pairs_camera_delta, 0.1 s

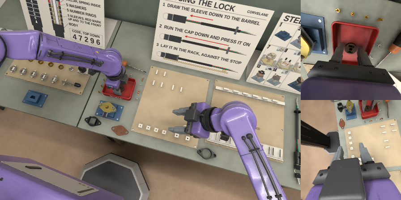R 84 70 627, -61 12 78, 27 -90 35, 51. L -136 -56 847, 1 36 93, 28 -90 35, 43. Base. Camera 787, 0 -36 -93

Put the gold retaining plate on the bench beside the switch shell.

R: position x=-3 y=-1 z=+1 rotation rx=+0.0 ry=+0.3 rz=-0.1 | L: position x=+0 y=-1 z=-4 rotation rx=+0.0 ry=+0.0 rz=+0.0 grip=+7 | base forward=+0 left=+0 turn_left=+0.0
